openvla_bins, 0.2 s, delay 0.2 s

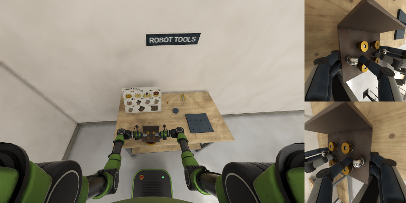R 37 325 953, -58 39 72, 81 28 51, 26, tips 0 -18 145, 12 28 149, -12 22 148. L -62 324 948, 58 35 74, 82 -30 -50, 26, tips 0 19 145, 12 -28 149, -12 -22 148. Base. Head 0 52. Camera 1023, 0 -62 -79

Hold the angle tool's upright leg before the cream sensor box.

128 128 129 128 128 128 22 128 128 128 128 128 128 128 128 128 128 127 129 129 128 128 23 128 128 128 128 128 128 128 128 128 128 128 128 128 128
